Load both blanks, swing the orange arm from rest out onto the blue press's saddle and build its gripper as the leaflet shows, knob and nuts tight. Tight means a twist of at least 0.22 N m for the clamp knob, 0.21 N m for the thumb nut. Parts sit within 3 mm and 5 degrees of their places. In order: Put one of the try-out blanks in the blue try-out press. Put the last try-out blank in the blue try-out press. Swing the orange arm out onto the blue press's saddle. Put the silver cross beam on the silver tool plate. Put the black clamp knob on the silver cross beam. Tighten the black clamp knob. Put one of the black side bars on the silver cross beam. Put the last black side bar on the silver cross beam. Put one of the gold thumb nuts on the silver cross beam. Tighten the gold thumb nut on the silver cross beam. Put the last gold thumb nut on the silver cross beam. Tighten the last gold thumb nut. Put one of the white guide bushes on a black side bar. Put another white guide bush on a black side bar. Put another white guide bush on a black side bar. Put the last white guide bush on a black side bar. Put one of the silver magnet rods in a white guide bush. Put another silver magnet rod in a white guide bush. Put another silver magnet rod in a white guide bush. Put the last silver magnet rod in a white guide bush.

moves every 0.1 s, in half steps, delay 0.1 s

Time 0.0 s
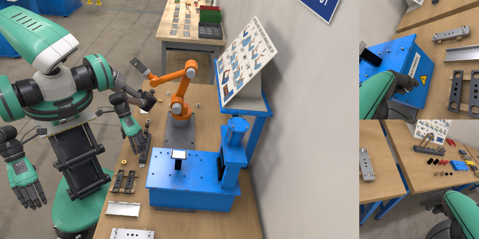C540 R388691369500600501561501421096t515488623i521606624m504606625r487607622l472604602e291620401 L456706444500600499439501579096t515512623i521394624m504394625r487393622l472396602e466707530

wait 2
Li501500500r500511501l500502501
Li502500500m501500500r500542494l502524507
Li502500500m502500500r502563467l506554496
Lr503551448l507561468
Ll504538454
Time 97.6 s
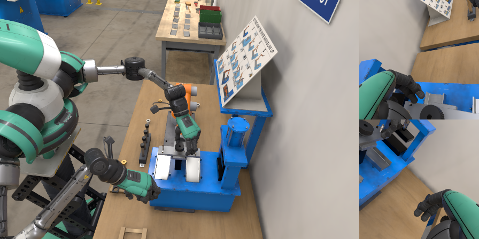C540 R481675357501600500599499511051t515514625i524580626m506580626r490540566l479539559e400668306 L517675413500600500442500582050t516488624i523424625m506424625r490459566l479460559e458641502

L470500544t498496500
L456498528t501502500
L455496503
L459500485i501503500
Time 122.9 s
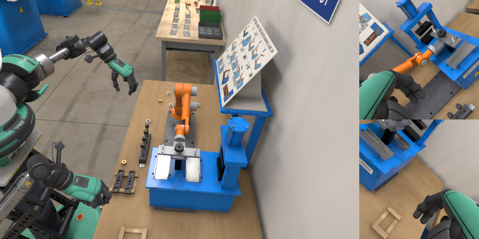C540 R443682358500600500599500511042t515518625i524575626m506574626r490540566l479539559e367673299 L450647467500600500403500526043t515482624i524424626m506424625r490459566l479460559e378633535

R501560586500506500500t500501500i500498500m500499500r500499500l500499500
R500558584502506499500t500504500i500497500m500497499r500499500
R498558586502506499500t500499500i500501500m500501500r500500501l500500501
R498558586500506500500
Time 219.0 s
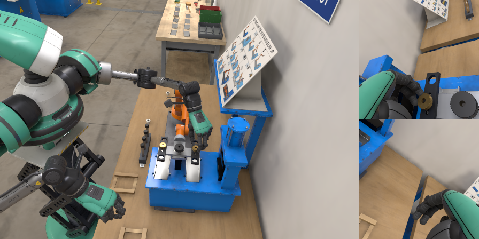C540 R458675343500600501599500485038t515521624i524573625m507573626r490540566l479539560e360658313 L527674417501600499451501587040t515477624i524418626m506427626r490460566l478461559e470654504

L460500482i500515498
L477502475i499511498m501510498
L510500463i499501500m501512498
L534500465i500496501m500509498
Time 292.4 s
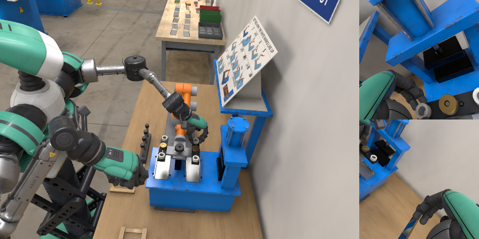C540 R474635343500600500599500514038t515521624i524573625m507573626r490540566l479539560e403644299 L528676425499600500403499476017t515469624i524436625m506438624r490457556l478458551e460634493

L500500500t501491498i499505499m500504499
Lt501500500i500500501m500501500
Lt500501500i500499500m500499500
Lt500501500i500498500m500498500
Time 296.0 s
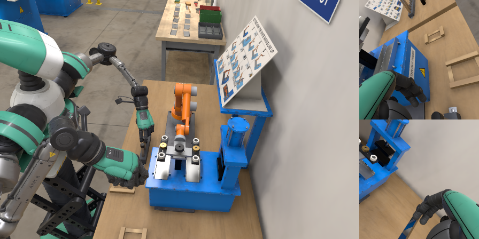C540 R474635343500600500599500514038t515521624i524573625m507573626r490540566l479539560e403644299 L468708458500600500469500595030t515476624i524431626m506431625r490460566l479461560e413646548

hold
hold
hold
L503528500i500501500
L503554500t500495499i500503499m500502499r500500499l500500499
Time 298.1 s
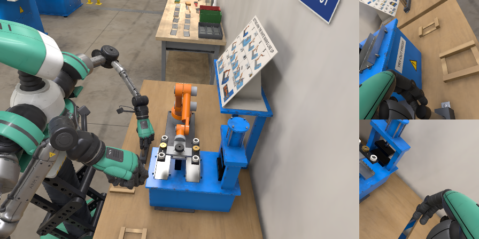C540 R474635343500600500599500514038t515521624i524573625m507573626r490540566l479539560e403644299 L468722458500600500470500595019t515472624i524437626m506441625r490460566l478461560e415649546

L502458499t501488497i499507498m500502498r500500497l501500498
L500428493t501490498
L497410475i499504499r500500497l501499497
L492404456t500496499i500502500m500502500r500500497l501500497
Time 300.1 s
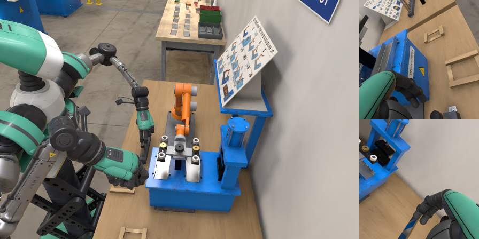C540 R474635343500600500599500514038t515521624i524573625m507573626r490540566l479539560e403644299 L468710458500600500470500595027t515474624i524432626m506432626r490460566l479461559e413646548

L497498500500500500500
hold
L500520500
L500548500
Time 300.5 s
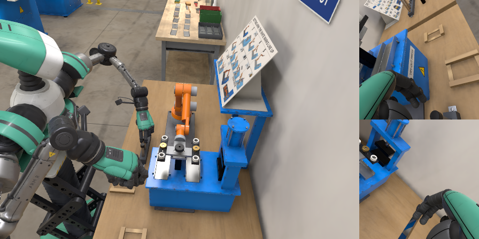C540 R474635343500600500599500514038t515521624i524573625m507573626r490540566l479539560e403644299 L468710459500600500469500595027t515474624i524432626m506432626r490460566l479461559e413646548

L498556501
L498548501
L498530501
hold
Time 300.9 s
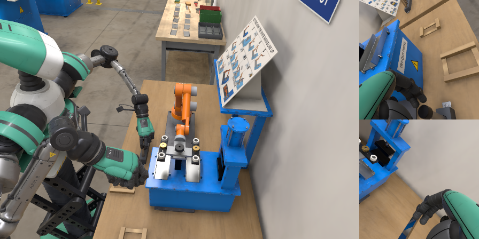C540 R474635343500600500599500514038t515521624i524573625m507573626r490540566l479539560e403644299 L468721459500600500469500595027t515474624i524432626m506432626r490460566l479461559e414649547

hold
L502504499t500499500i500503500m500502500
L503508498t500495500i500507500m500506500
hold
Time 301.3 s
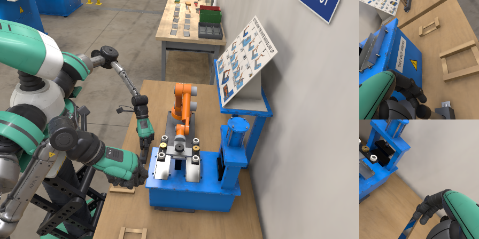C540 R474635343500600500599500514038t515521624i524573625m507573626r490540566l479539560e403644299 L468722458500600500469500595025t515473624i524434626m506433626r490460566l479461559e414650547

Lt500495500i500507499m500506499
Lt500501500i500502499m500506499
Lt500498499i500503499m500501499
L500496500t501490498i499505499m500503499r500500499l500500499
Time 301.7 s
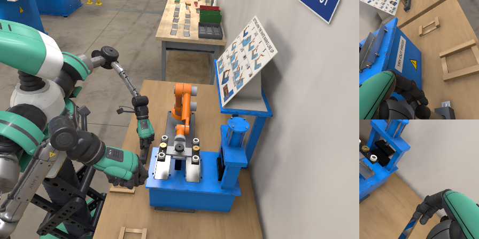C540 R474635343500600500599500514038t515521624i524573625m507573626r490540566l479539560e403644299 L468722458500600500469500595017t515472625i524439625m506440625r490460566l479461559e415650546

L500486500t502482495i498508498m500505498r500500497l500500497
L499456498t502484496m500505498l501500497
L500426493i498510497m500507497r500500497
L497408475t501486496r500500497l501499498
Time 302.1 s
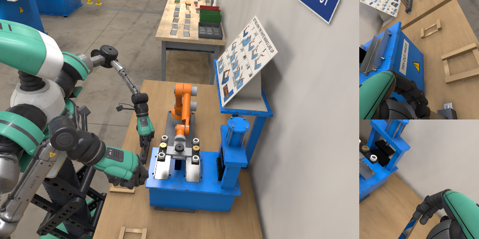C540 R474635343500600500599500514038t515521624i524573625m507573626r490540566l479539560e403644299 L468716458500600500469500595015t515469624i524439626m506440625r490460563l479461557e414649547

L494404455t501484495m500507497l500500498e526484491
L492406442t502481494i498511496m499508497r500500497l500500498e539486486
L493410436498500501500t502479493i498512496m499509496r500500497l500500498
L499412434l500499498
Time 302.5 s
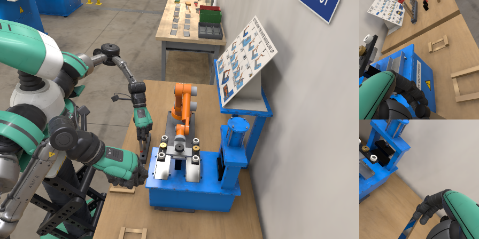C540 R474635343500600500599500514038t515521624i524573625m507573626r490540566l479539560e403644299 L467696448500600500469500595014t515469624i524440626m506441625r490460560l479460554e419645546

L503410433r500499498l500499498
L511410435t502483494i498510496m500507497r500499498l500499498
L523412436t502486496i498509497m500505498
L533416436r499499499l500499499e570470436
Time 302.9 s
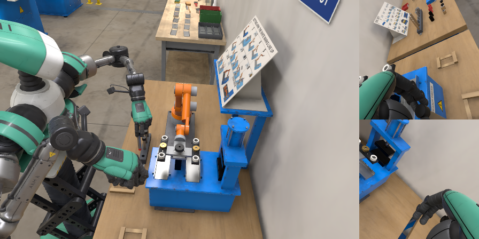C540 R474635343500600500599500514038t515521624i524573625m507573626r490540566l479539560e403644299 L468676434500600500469500595014t515469624i524440626m506441625r490459557l478459552e432643537

L543418436e564466435
L548420440r499499499e558464430
L552422442t501484495m500506497r500498499e551464428
L553420441t501482495i498511497m500507497
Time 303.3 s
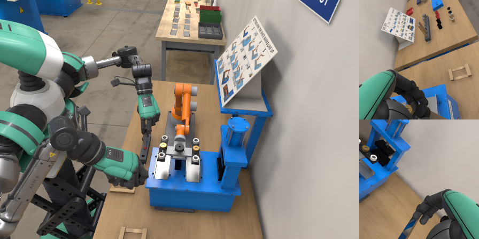C540 R474635343500600500599500514038t515521624i524573625m507573626r490540566l479539560e403644299 L478659421500600500469500595014t515469624i524439626m506441625r490458556l478458551e447636523

L553422441t502480493i498512496m500508496
L552424442
L549432444
L539468459t502480493
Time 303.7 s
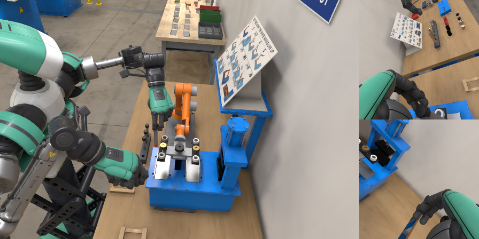C540 R474635343500600500599500514038t515521624i524573625m507573626r490540566l479539560e403644299 L489642408499600500469500595014t515469624i524440626m506441625r490457556l478458551e456628506

L524506475
L513516491499500498500
hold
hold
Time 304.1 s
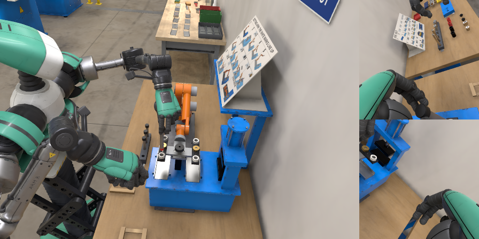C540 R474635343500600500599500514038t515521624i524573625m507573626r490540566l479539560e403644299 L494642403500600500469500595014t515469624i524440626m506441625r490457556l478458551e458626498

hold
L497518502496500501500
L495536506494500502500
L498530507497500502500e497516517
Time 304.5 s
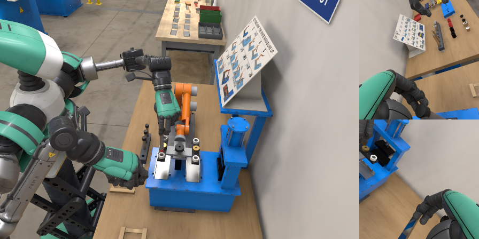C540 R474635343500600500599500514038t515521624i524573625m507573626r490540566l479539560e403644299 L494644403499600498469502595014t515469624i524440626m506441625r490457556l478458551e458628499

L502516503e499504506
L504510499
L502506496t502486496i498509497m499505498
L499506498
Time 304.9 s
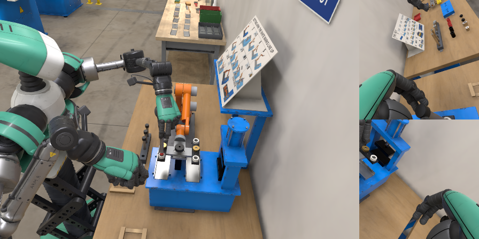C540 R474635343500600500599500514038t515521624i524573625m507573626r490540566l479539560e403645299 L494648404499600497469502595014t515469624i524440626m506441625r490457556l478458551e458630501

L498506501
L498504501
hold
hold
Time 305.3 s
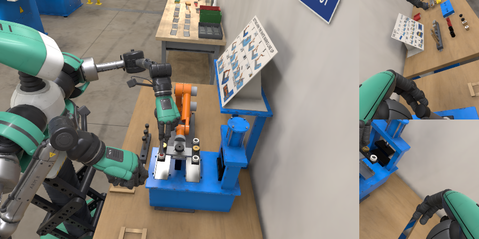C540 R474635343500600500599500514038t515521624i524573625m507573626r490540566l479539560e403645299 L494650403499600497469502595014t515469624i524440626m506441625r490457556l478458551e458631501

hold
hold
hold
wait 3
L500532500
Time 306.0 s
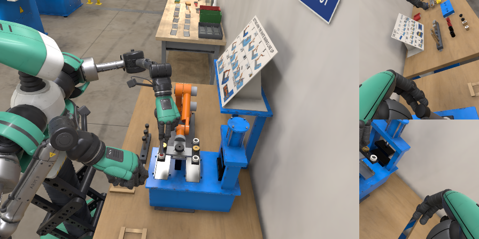C540 R474635343500600500599500514038t515521624i524573625m507573626r490540566l479539560e403645299 L494650403499600497469502595014t515469624i524440626m506441625r490457556l478458551e458631501

L500564500
L500584503
L500586503e495534516
L498578501e493528515
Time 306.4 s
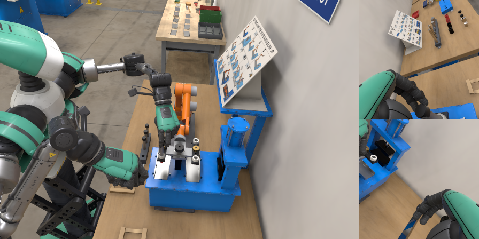C540 R474635343500600500599500514038t515521624i524573625m507573626r490540566l479539560e403645299 L494661403499600497469502595014t515469624i524440626m506441625r490457556l478458551e457637503

L498560501t501484495i498510496
L498534501t501485495
L500510500
Lt502482494i498510497m500505499
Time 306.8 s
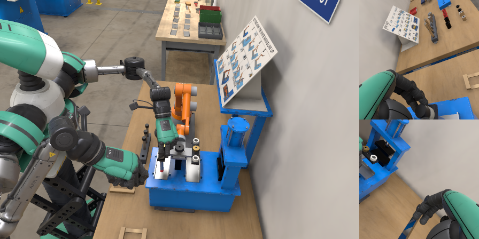C540 R474635343500600500599500514038t515521624i524573625m507573626r490540566l479539560e403644299 L494673403499600496469503595014t515469624i524440626m505441624r490457556l478458551e457641505

Lt502480493i498511496m500506498
Lt502484495i499509497m500505499
L498504501t500495499i500503499m500502500
L499500498500500500500t500501500i500499500m500499500
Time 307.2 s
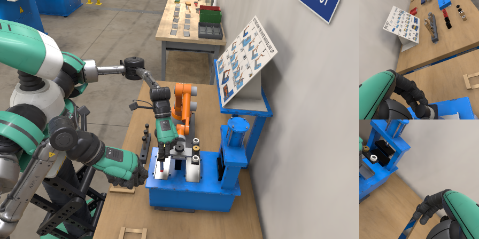C540 R474635343500600500599500514038t515521624i524573625m507573626r490540566l479539560e403644299 L494673403499600496470503595014t515469624i524440626m505441624r490457556l478458551e457641505

L499500498t500502500
Lt500502500i499498500m500497500
Lt500502500i499497500m500497500
Lt500504500i500493500m500493501r500501501l500501501
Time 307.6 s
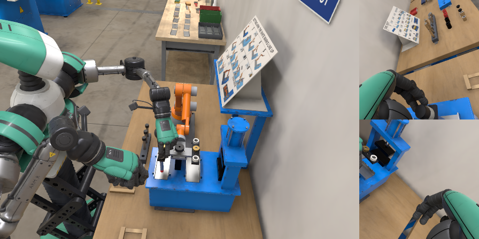C540 R474635343500600500599500514038t515521624i524573625m507573626r490540566l479539560e403644299 L494673403499600496469503595017t515472624i524439626m505441624r490457556l478458551e457642505

L500496500m500492501r500501502l500500503
L500486500t500501500m501494501r500502506l500501503
L498460501i500499500m501498501r500501504l501502506
L495440506
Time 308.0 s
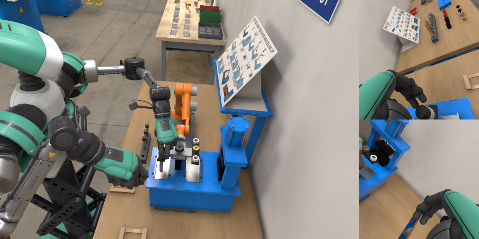C540 R474635343500600500599500514038t515521624i524573625m507573626r490540566l479539560e403644299 L494672403499600496470503595029t514475624i524432626m506432625r490458559l478459553e457641505

L478456534r500502503l500500503
L460490564502500499500r500502503l500500502
L449520582r500501503e459508582
L445538587e448514585
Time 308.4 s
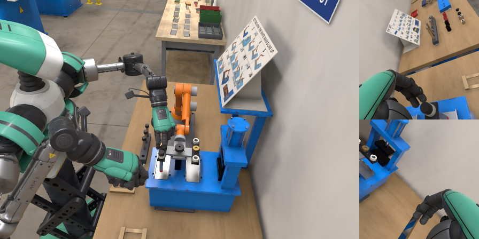C540 R474635342500600500599500514038t515521624i524573625m507573626r490540566l479539560e403644299 L489665410500600497469503595028t514474624i524432626m506432626r490461563l478460558e454639511

L448550588501500502500r500499501l501500501e438520588
L452552587r500499501e432518580
L457556586504500502500r500499501e427516573
L462560587e419510569
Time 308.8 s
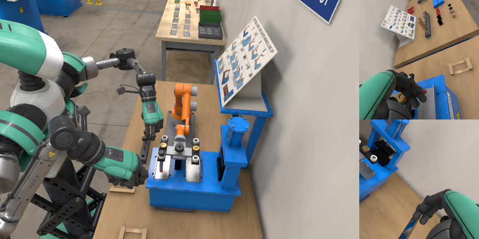C540 R474635343500600500599500514038t515521624i524573625m507573626r490540566l479539560e403645299 L479674429500600497469503595028t514474624i524432626m506432626r490460565l479461559e441642530

L469562590r500500501
L475564591
L482566587503500500500
L487568587
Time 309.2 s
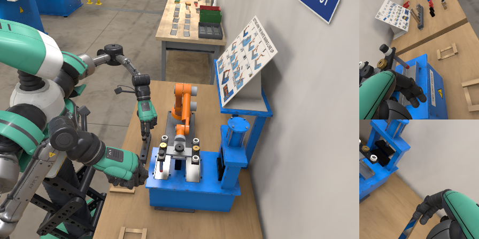C540 R474635343500600500599500514038t515521624i524573625m507573626r490540566l479539560e403644299 L472687448500600498469502595028t514474624i524432626m506432626r490460566l479461560e422644544

L488568585
L490568582503500500500
L494564559
L496556532
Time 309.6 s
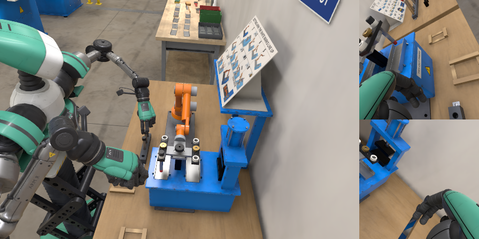C540 R474635343500600500599500514038t515521624i524573625m507573626r490540566l479539560e403644299 L469702467500600499469501595028t514474624i524432626m506432626r490460566l479461560e406642550

L498534511
L500510503
hold
hold
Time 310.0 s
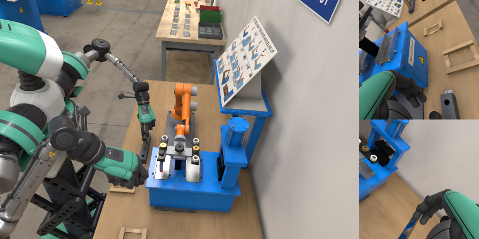C540 R474635343500600500599500514038t515521624i524573625m507573626r490540566l479539560e403644299 L469710471500600500469500595028t514474624i524432626m506432626r490460566l479461560e405642551

L500526500
L501554502
L501556502500502500500
L500542500
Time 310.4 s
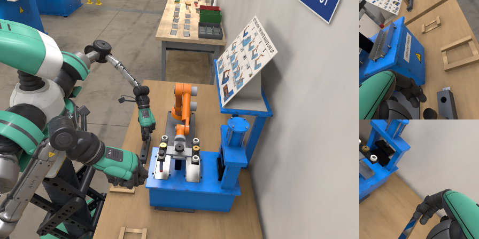C540 R474635343500600500599500514038t515521624i524573625m507573626r490540566l479539560e403644299 L469717471500600500469500595028t514474624i524432626m506432626r490460566l479461560e406644550

L499522498
L500506500
hold
hold
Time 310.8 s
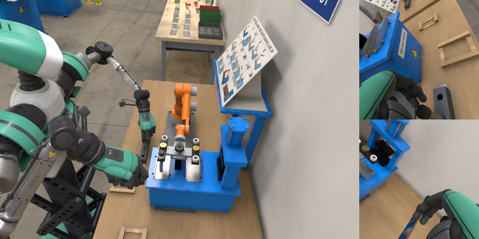C540 R474635343500600500599500514038t515521624i524573625m507573626r490540566l479539560e403644299 L469722471500600500470500595028t514474624i524432626m506432626r490460566l479461560e407646550

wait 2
L500500500502498499500t501494500i500506500m500505500
L500502500
Lt500495500i500507500m500506500
Lt500496500i500507500m500506500
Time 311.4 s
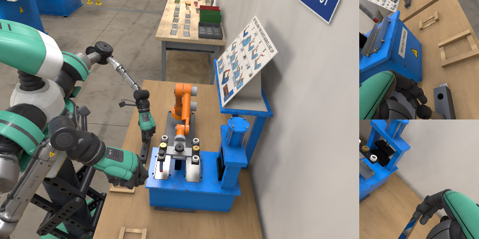C540 R474635343500600500599500514038t515521624i524573625m507573626r490540566l479539560e403644299 L469722471501600501469500595020t515470625i524436626m506436626r490460566l479461560e407646550

Lt500501500i500502500m500506500
Lt500496499i499504499m500502499
L498496501t501487496i498506497m500503497r500500498l500500498
L498486501t502479493i498509496m499505496r500500497
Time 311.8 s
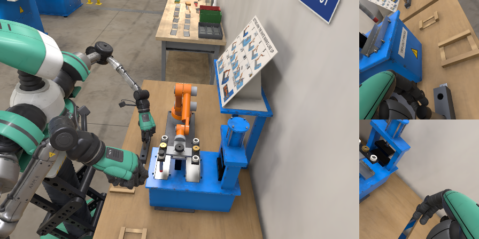C540 R474635343500600500599500514038t515521624i524573625m507573626r490540566l479539560e403644299 L469722471501600501469500595017t515471625i524439626m506441626r490460566l479461560e407646550

L502458499t502484495i499508497m499505497l501500497
L505430496498498501500r500500497
L516412491498494501500i498509497m500506498r500500497l501500497
L530404483500490500500t502484495i498510497r500500497
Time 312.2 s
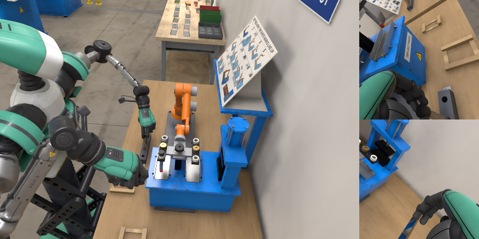C540 R474635343500600500599500514038t515521624i524573625m507573626r490540566l479539560e403644299 L469713471500600500468500595014t515468624i525439626m506440624r490460563l479461557e405643550

L539402476500488500500t502482495i498511497m500507498r500500497l500500498
L545404474501486502500t502480493i498512496m500508496r500500497l500500498
L547406473501484502500l500500498e548494484
L545408474500484500500r500499498l500499498e550490481
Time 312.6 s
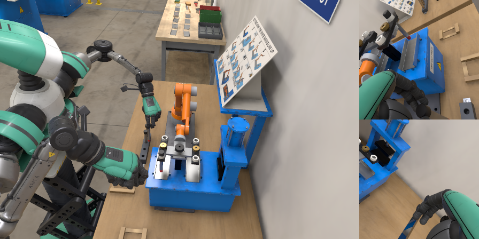C540 R474635343500600500599500514038t515521624i524573625m507573626r490540566l479539560e403644299 L477692467500600501460500592014t515468624i525439626m506440625r491460559l479460554e411642549

L545406474500484500500m500508497e550488481
L545406474500486500500
L545406474500486500500r499499499l500499499
L545406474499484498500
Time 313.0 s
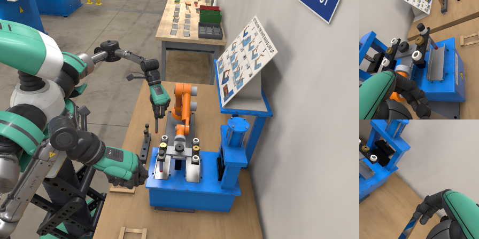C540 R474635343500600500599500514038t515521624i524573625m507573626r490540566l479539560e403645299 L487672461500600501450499586013t515468624i525439626m506440625r491460557l479460552e422640544

L545408474499484498500
L547408473500484500500r500498499l500499499
L551412468500484500500e556462451
L556420461502484499500
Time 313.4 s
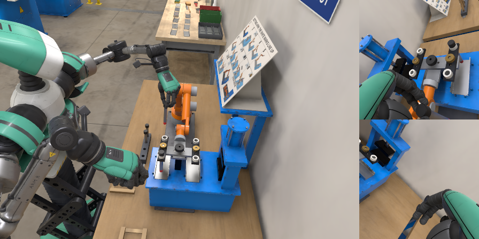C540 R474635343500600500599500514038t515521624i524573625m507573626r490540566l479539560e403645299 L497652455500600500440500580013t515468624i525439626m507440625r490458556l478458551e435635536

L562436449502482499500
L568450437500482500500
L572472430500484497500
L572490425500484497500
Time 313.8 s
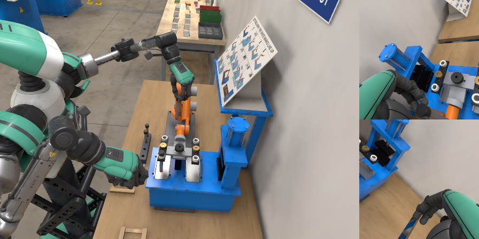C540 R474635343500600500599500514038t515521624i524573625m507573626r490540566l479539560e403645299 L511637445499600500430499571013t515468624i525439626m507440625r490457556l478458551e447627521

L570502424500484497500t503481494i497512496
L567510429500484497500e530484416
L548528450500490497500e519496444
L524540475e507508482
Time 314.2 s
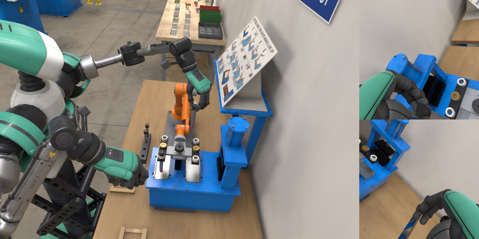C540 R474635343500600500599500514038t515521624i524573625m507573626r490540566l479539560e403645299 L526637429499600501422499563014t515468624i524439626m507440625r490457556l478458551e456622502

L508532494499498498500e503514500
L501510502
hold
L500498500
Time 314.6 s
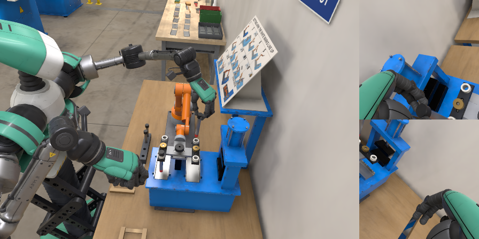C540 R474635343500600500599500514038t515521624i524573625m507573626r490540566l479539560e403645299 L529642425499600501421499561014t515468624i524439626m507440625r490457556l478458551e457624499

L502502499
L499514498499500498500
L497528500496500498500
L498524501
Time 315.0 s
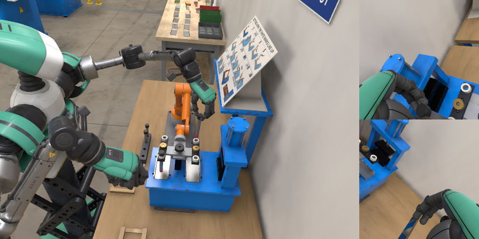C540 R474635343500600500599500514038t515521624i524573625m507573626r490540566l479539560e403645299 L529644425500600500421500561014t515468624i524439626m507440625r490457556l478458551e457624500

L501514502
L504508502
L503510500
L502508499
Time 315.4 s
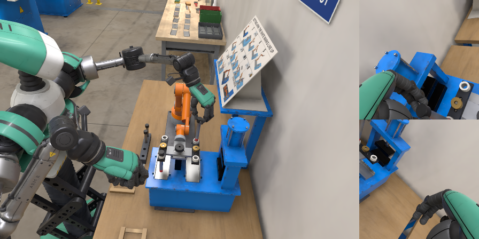C540 R474635343500600500599500514038t515521624i524573625m507573626r490540566l479539560e403645299 L529648425501600499421501561014t515468624i524439626m507440625r490457556l478458551e457627501

L500506500
L498504501
hold
hold
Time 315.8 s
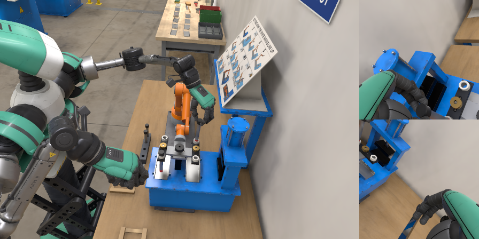C540 R474635343500600500599500514038t515521624i524573625m507573626r490540566l479539560e403645299 L529649425500600499421501561014t515468624i524439626m507440625r490457556l478458551e457628502

hold
L499530498
L497564500
L498584501
